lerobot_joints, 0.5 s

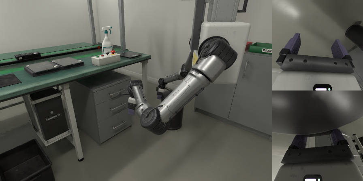R joints 2 38 8 42 56 -51 -52, 317 -648 350, 22 2 -98, -13 99 0, 74. L joints 39 20 -66 103 42 -92 -122, 438 24 587, 9 -13 -99, -18 -98 11, 94. Torso joints 136. Base. Camera 234 953 1156, 18 -89 -42, -98 -19 -2
{"right_j1.pos": 1.7, "right_j2.pos": 38.1, "right_j3.pos": 8.1, "right_j4.pos": 42.2, "right_j5.pos": 55.9, "right_j6.pos": -51.1, "right_j7.pos": -51.7, "right_grip.pos": 79, "left_j1.pos": 39.5, "left_j2.pos": 20.3, "left_j3.pos": -66.0, "left_j4.pos": 102.9, "left_j5.pos": 42.4, "left_j6.pos": -91.5, "left_j7.pos": -122.5, "left_grip.pos": 100, "t1.pos": 135.6, "forward.pos": 0.0, "left.pos": 0.0, "turn_left.pos": 0.0}

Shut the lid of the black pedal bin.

{"right_j1.pos": 1.7, "right_j2.pos": 38.1, "right_j3.pos": 8.2, "right_j4.pos": 42.1, "right_j5.pos": 56.0, "right_j6.pos": -51.1, "right_j7.pos": -51.9, "right_grip.pos": 100, "left_j1.pos": 39.5, "left_j2.pos": 20.3, "left_j3.pos": -66.0, "left_j4.pos": 102.9, "left_j5.pos": 42.4, "left_j6.pos": -91.5, "left_j7.pos": -122.5, "left_grip.pos": 100, "t1.pos": 135.6, "forward.pos": 0.1, "left.pos": 0.1, "turn_left.pos": 0.0}
